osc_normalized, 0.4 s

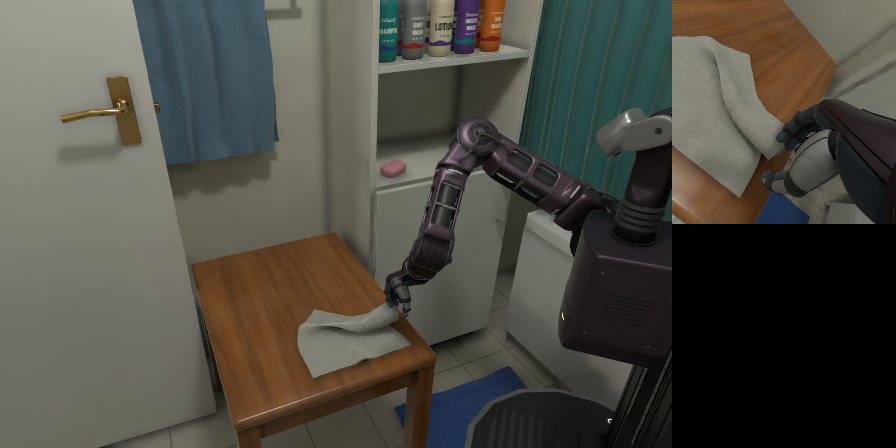R 448 -17 591, -9 8 -99, 76 -64 -12, 34, tips 12 16 104, 18 63 105, 3 62 105, -10 63 102, -23 65 91. Camera 239 829 1299, 34 -80 -49, -92 -38 -2

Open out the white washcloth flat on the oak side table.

[-0.062, 0.036, -0.132, -0.046, -0.043, -0.013, 0.16, 0.000, 0.000, 0.000, -0.002, -0.009, 0.001, 0.002, 0.009, 0.005, 0.000, 0.000, 0.000, 0.000, 0.000, 0.000]
